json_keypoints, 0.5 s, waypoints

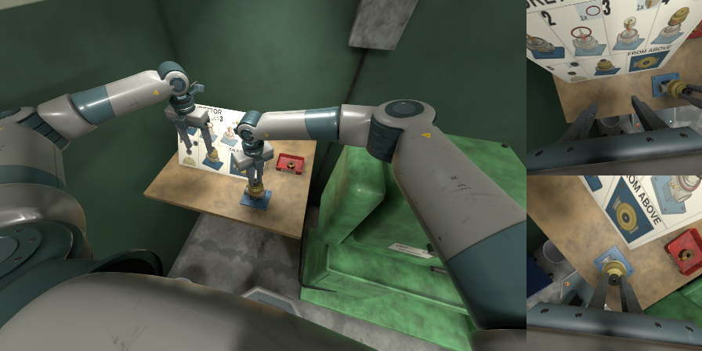R 526 189 968, 0 0 -100, 73 -68 0, 24. L 549 421 1057, 0 0 -100, 2 -100 0, 80. Base. Head 18 52. Camera 127 27 1559, 58 19 -79, 31 -95 0
{"right": {"points": [525.7, 189.2, 1088.5, 510.0, 204.0, 968.4, 542.3, 173.8, 968.6]}, "left": {"points": [548.7, 421.0, 1176.7, 550.0, 371.3, 1056.6, 547.6, 471.1, 1056.7]}, "base": [0.0, 0.0, 0.000], "head": [0.315, 0.908]}

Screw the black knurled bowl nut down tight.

{"right": {"points": [525.9, 189.4, 1089.4, 532.9, 205.7, 969.3, 520.3, 171.8, 969.4]}, "left": {"points": [548.9, 421.1, 1176.4, 550.2, 371.2, 1056.3, 547.8, 471.0, 1056.4]}, "base": [0.1, 0.1, 0.000]}
